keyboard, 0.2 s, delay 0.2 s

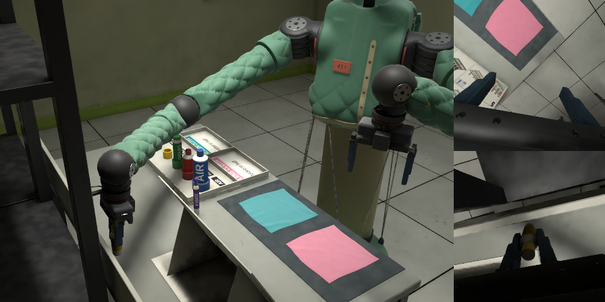R -282 754 934, -10 99 -6, -54 0 84, 25. L 350 523 892, 0 100 0, 89 0 -46, 110. Base. Camera 871, 0 47 88, 100 -1 0

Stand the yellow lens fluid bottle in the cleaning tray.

R> x4
